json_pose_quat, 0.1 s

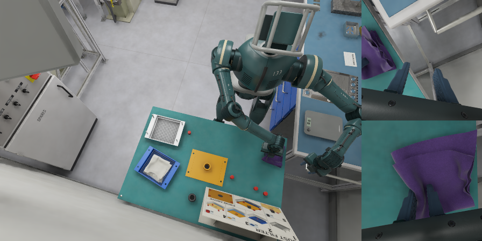R 390 188 14, 1 10 -100, 5 99 10, 20. L 447 366 115, 0 -1 -100, 64 77 -1, 44. Base. Camera 817 -180 1251, -37 -16 -91, -28 96 -5
{"right": {"position": [0.390, 0.188, 0.014], "rotation": [0.002, 0.024, 0.998, 0.050], "gripper": 0.020}, "left": {"position": [0.447, 0.366, 0.115], "rotation": [0.001, -0.341, -0.940, 0.005], "gripper": 0.044}, "base": [0.000, 0.000, 0.000]}

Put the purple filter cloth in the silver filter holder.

{"right": {"position": [0.389, 0.187, 0.012], "rotation": [0.001, 0.024, 0.998, 0.049], "gripper": 0.014}}
